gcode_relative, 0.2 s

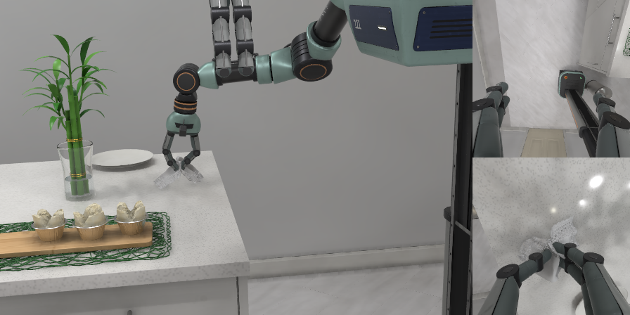R 457 -588 968, 15 -11 -98, 99 0 15, 0, tips 0 -8 144, 12 9 146, -12 9 146. L 412 361 1343, 0 0 -100, 0 -100 0, 126, tips 0 75 145, 12 -74 147, -12 -74 147. Camera 485 1097 1415, -10 -96 -25, -99 12 -4

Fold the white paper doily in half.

T1 G91 G1 X0.3 Y0.8 Z-5.8 A0.2 B-1.3 C0.0 S0.5
T2 G91 G1 X-0.6 Y0.1 Z0.1
